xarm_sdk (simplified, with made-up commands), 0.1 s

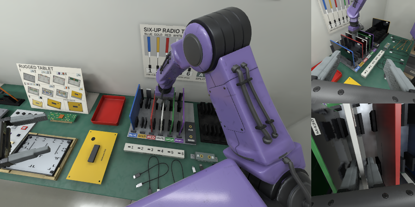R 516 -230 947, 1 0 -100, 48 88 0, 20. L 384 221 1185, 13 -93 -33, -98 -7 -17, 94. Base. Head -21 52. Camera 120 -27 1526, 57 -22 -79, -36 -93 0
right.set_servo_cartesian([516.5, -230.2, 947.4, 179.8, 0.5, 151.5])
right.set_gripper_position(185)
left.set_servo_cartesian([383.9, 221.1, 1184.7, -152.8, -68.1, -111.2])
left.set_gripper_position(850)
base.move(0.0, 0.0, 0.0)
head.move(-21.2, 52.3)

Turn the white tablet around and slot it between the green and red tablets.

right.set_servo_cartesian([516.2, -231.0, 952.3, 179.8, 0.5, 151.5])
right.set_gripper_position(306)
left.set_servo_cartesian([383.6, 221.3, 1184.8, -152.7, -68.1, -111.3])
